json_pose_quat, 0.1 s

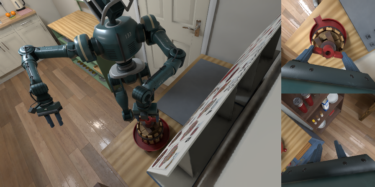R 407 -469 1059, 49 -6 -87, -13 -99 0, 40. L 544 16 1035, 0 0 -100, 39 92 0, 90. Base. Camera 924 -15 1701, -64 5 -76, 26 95 -16
{"right": {"position": [0.407, -0.469, 1.059], "rotation": [0.015, 0.964, -0.063, 0.257], "gripper": 0.040}, "left": {"position": [0.544, 0.016, 1.035], "rotation": [0.001, -0.199, -0.980, -0.002], "gripper": 0.090}, "base": [0.000, 0.000, 0.000]}

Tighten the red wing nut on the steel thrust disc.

{"left": {"position": [0.543, 0.016, 1.035], "gripper": 0.104}}
